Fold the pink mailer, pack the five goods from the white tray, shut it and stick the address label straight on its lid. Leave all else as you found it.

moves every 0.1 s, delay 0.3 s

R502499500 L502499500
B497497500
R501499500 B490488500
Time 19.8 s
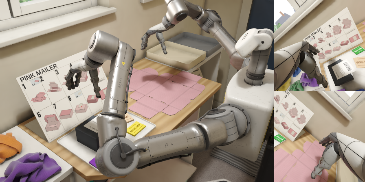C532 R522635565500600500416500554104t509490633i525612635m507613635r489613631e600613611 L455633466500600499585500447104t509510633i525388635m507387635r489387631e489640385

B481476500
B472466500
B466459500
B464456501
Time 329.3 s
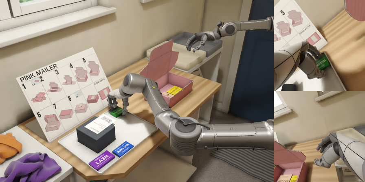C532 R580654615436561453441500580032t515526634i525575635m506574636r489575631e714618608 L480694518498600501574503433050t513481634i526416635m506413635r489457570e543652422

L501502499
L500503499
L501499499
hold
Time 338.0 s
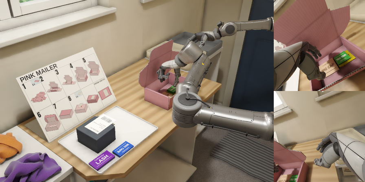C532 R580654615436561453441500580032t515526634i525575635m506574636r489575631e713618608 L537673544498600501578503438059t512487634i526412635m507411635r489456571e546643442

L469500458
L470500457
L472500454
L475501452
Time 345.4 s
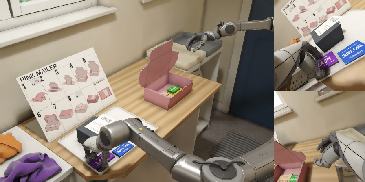C532 R579654614436561453441500580032t515526634i525575635m506574636r489575631e713618608 L465695436498600501577502436043t514480634i526421635m507421635r489455562e557645368

Lt500487498
L501498500t500487498
L501496500t500488498
L501493500t500487498
L501491500t500487498
L501488499t500487498
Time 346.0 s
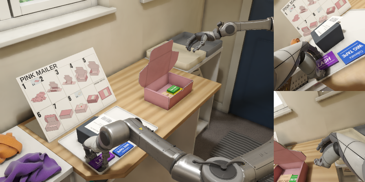C532 R579654614436561453441500580032t515526634i525575635m506574636r489575631e713618608 L465695437498600501577502436043t514480634i526421635m507421635r489453560e557645368

L503484498t500487498
L506479497t500487498
L511473496t500487498
L517469497t500488498
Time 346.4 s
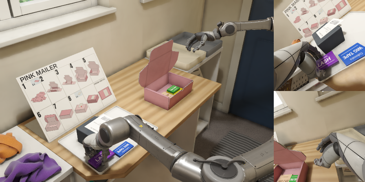C532 R579654614436561453441500580032t515526634i525575635m506574636r489575631e713618608 L465690436498600501577502436043t514480634i526421635m507421635r489453560e557643368

L525470505t500488498
L532476517t500487498
L534484530t500487498
L533491538t500487498
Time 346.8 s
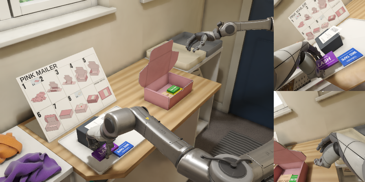C532 R579653614436561453441500580032t515526634i525575635m506574636r489575631e713618608 L472679436498600501577503436043t514480634i526421635m507421635r489453560e561637363

L531494542500500499500t500487498
L531495541t500488498e490502515
L531496541t500488498
L530496542500499500500t500487498
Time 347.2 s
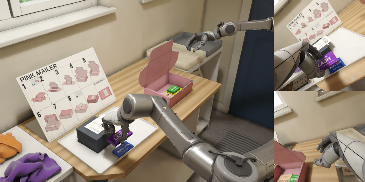C532 R579654614436561453441500580032t515526634i525575635m506574636r489575631e713618608 L486674452498600501577502436043t514480634i526421635m507421635r489453560e560636365

L528497542t499487498
L526498543501500500500t499487498
L524498545t499488498
L523498546t499488498e484507537
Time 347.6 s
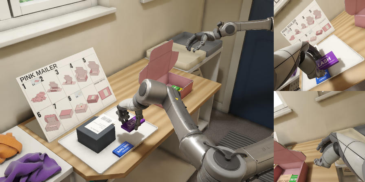C532 R580654614436561453441500580032t515526634i525575635m506574636r489575631e713618608 L498673470498600501578502437043t514480634i526421635m507421635r489453560e555638373

L521498547t499487498
L520498547500500500500t499487498
L520497546t499487498
L521497545t499488498
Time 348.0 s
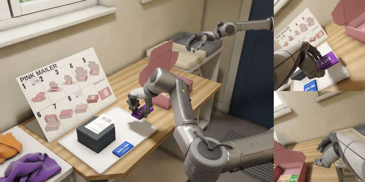C532 R579654614436561453441500580032t515526634i525575635m506574636r489575631e713618608 L507672490498600501578502437043t514480634i526421635m507421635r489453560e548641387

L521497544500499500500t499488498
L522498544t499488498e495501546
L524499542t499487498
L526499540t499487498
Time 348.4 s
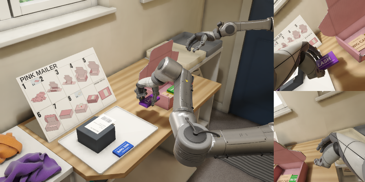C532 R580654614436561453441500581032t515526634i525575635m506574636r489575631e713618608 L516671510498600501578502438043t514480634i526421635m507421635r489453560e544643406

L528499539t499488498
L530499540t499488498
L530503540t499488498e505501542
L527510537t499488498
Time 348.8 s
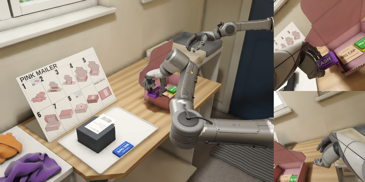C532 R580654615436561453441500580032t515526634i525575635m506574636r489575631e713618608 L526671529498600501578502438043t514480634i526421635m507421635r489453560e543643425

L518522530t499488498
L509534522t499488498
L501536513t499488498
L498530507t499488498
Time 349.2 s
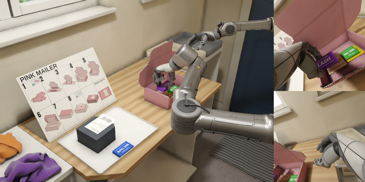C532 R580654615436561453441500581032t515526634i525575635m506574636r489575631e713618608 L537676545498600500578502438043t514480634i526421635m507421635r489453560e545645441

L498523503t499488498
L499516501t499488498e501509501
L500511499t499488498
L500506498t499488498
